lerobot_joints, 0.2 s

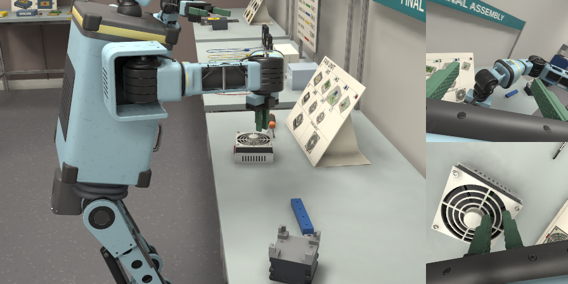R joints 101 4 -101 77 -90 79 -38, 479 33 98, 0 0 -100, 94 35 0, 18. L joints 44 47 13 134 -79 64 3, 386 216 460, 49 -87 -7, -86 -50 14, 110. Torso joints 488. Base. Camera -220 -1513 756, 29 87 -39, 94 -33 -2
{"right_j1.pos": 101.5, "right_j2.pos": 4.1, "right_j3.pos": -100.5, "right_j4.pos": 76.6, "right_j5.pos": -90.3, "right_j6.pos": 78.8, "right_j7.pos": -37.8, "right_grip.pos": 17, "left_j1.pos": 44.0, "left_j2.pos": 46.8, "left_j3.pos": 13.2, "left_j4.pos": 134.1, "left_j5.pos": -79.1, "left_j6.pos": 64.1, "left_j7.pos": 2.7, "left_grip.pos": 100, "t1.pos": 488.0, "forward.pos": 0.0, "left.pos": 0.0, "turn_left.pos": 0.0}

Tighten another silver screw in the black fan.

{"right_j1.pos": 101.0, "right_j2.pos": 1.8, "right_j3.pos": -100.2, "right_j4.pos": 71.1, "right_j5.pos": -90.1, "right_j6.pos": 79.1, "right_j7.pos": -66.0, "right_grip.pos": 17, "left_j1.pos": 44.0, "left_j2.pos": 46.8, "left_j3.pos": 13.2, "left_j4.pos": 134.1, "left_j5.pos": -79.1, "left_j6.pos": 64.1, "left_j7.pos": 2.6, "left_grip.pos": 100, "t1.pos": 488.0, "forward.pos": 0.0, "left.pos": -0.1, "turn_left.pos": 0.0}
